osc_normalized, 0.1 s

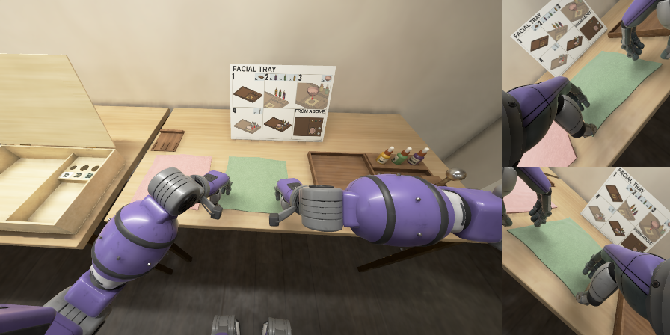R 398 -79 54, 0 0 -100, 98 18 0, 38, tips 15 20 124, 21 73 125, 4 73 125, -13 74 122. L 411 107 55, 0 0 -100, -95 31 0, 37, tips 15 -21 124, 21 -73 125, 4 -73 125, -13 -74 122. Base. Head 3 51. Camera 158 4 520, 63 3 -77, 5 -100 0

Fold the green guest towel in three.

[0.002, 0.001, -0.032, 0.000, 0.000, 0.000, 0.21, 0.000, 0.000, 0.000, 0.000, 0.000, 0.000, 0.000, 0.000, 0.000, 0.000, 0.000, 0.000, 0.000, -0.003, -0.035, 0.000, 0.000, 0.000, 0.23, 0.000, 0.000, 0.000, 0.000, 0.000, 0.000, 0.000, 0.000, 0.000, 0.000, 0.000, 0.000, 0.000, 0.000, 0.000, 0.000, 0.000]
